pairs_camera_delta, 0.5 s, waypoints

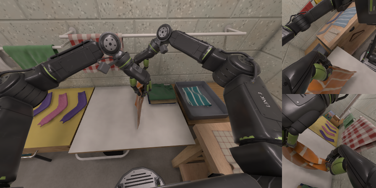R -3 -117 546, -3 70 71, -100 -3 -2, 0, tips 17 43 122, 21 57 125, 4 54 124, -13 52 121, -28 54 110. L -3 -1 429, -1 70 71, -98 -14 13, 0, tips 16 -43 122, 20 -58 125, 4 -58 125, -13 -53 122, -28 -56 109. Base. Head -8 45. Camera 589, 0 -70 -71

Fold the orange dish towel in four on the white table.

R: position x=-9 y=+13 z=+14 thumb thumb_x=+1 thumb_y=+12 thumb_z=-5 index index_x=-1 index_y=-10 index_z=-4 middle middle_x=+0 middle_y=-2 middle_z=-1 ring ring_x=+0 ring_y=+0 ring_z=+0 little little_x=+0 little_y=+0 little_z=+0 | L: position x=-9 y=+14 z=+14 thumb thumb_x=+1 thumb_y=-11 thumb_z=-5 index index_x=+0 index_y=+9 index_z=-3 middle middle_x=+0 middle_y=+4 middle_z=-2 ring ring_x=+0 ring_y=+0 ring_z=+0 little little_x=+0 little_y=+0 little_z=+0 | base forward=+0 left=+0 turn_left=+0.0 | head pan=-0.2 tilt=+0.1
